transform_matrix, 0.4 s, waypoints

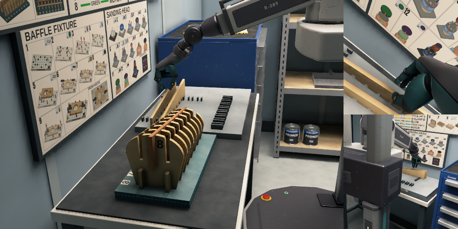R 617 -12 106, 0 0 -100, 100 -8 0, 17, tips 15 32 122, 24 63 123, 6 64 123, -8 32 78, -18 32 71. Base. Camera 370 1339 518, 16 -92 -36, -99 -15 -4
matrix: 0.085 0.996 -0.001 0.617 0.996 -0.085 0.004 -0.012 0.004 -0.001 -1.000 0.106; gripper: 0.017; thumb: 0.015 0.032 0.122; index: 0.024 0.063 0.123; middle: 0.006 0.064 0.123; ring: -0.008 0.032 0.078; little: -0.018 0.032 0.071
base: 0.000 0.000 0.000

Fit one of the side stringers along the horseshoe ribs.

matrix: 0.102 0.995 0.000 0.615 0.995 -0.102 0.003 -0.018 0.003 0.000 -1.000 0.102; ring: -0.009 0.032 0.078; little: -0.018 0.032 0.070
